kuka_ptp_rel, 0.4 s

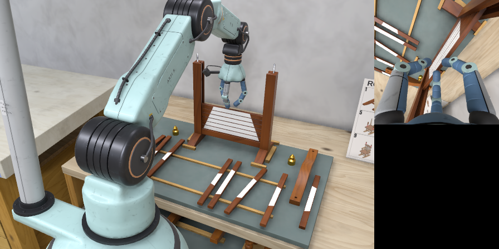R joints 0 49 61 0 69 1, 619 -4 215, -8 0 -100, 100 -2 -8, 25, tips 0 -21 146, 17 10 146, -17 10 146. Torso joints 302. Base. Camera -459 -393 787, 77 40 -50, 45 -89 -3

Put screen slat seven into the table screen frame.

PTP_REL {A1 4.91, A2 -11.31, A3 34.21, A4 1.98, A5 -36.63, A6 -6.45}
